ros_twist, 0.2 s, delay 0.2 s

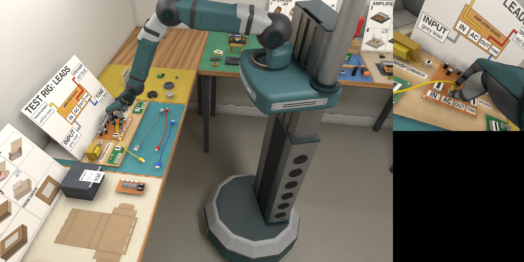R 669 -155 852, 5 14 -99, 88 -47 -2, 4, tips 14 30 125, 18 53 126, 6 45 63. Base. Camera 426 836 1711, -9 -72 -69, -99 14 -2

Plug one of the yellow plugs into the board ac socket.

twist: {linear: {x: -0.002, y: 0.002, z: -0.001}, angular: {x: -0.02, y: 0.01, z: 0.02}}
gripper: {position: 0.007}
thumb: {thumb_x: -0.004, thumb_y: -0.043, thumb_z: 0.005}
index: {index_x: -0.001, index_y: 0.031, index_z: 0.010}
middle: {middle_x: 0.000, middle_y: 0.000, middle_z: 0.000}
cmd_vel: {linear: {x: 0.000, y: 0.000}, angular: {z: 0.00}}
